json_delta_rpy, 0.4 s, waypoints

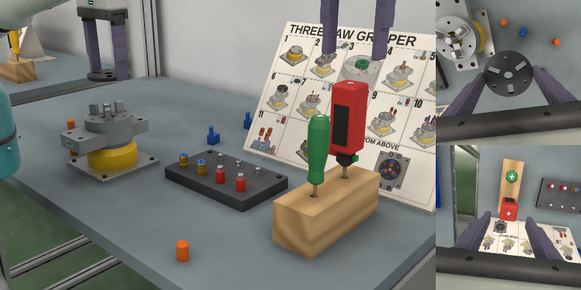R 577 -335 278, 0 0 -100, -25 97 0, 70. L 379 209 170, 0 1 -100, -25 97 0, 95. Base. Camera 53 -853 414, 46 81 -37, 86 -50 -3

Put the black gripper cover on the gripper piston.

{"right": {"position": {"x": -0.1, "y": -0.1, "z": 0.1}, "rotation": {"roll": -0.1, "pitch": 0.1, "yaw": 0.0}}, "left": {"position": {"x": -42.1, "y": -109.8, "z": 1.7}, "rotation": {"roll": -0.3, "pitch": 0.1, "yaw": 0.0}, "grip": 0.67}, "base": {"forward": -0.1, "left": 0.0, "turn_left": 0.0}}
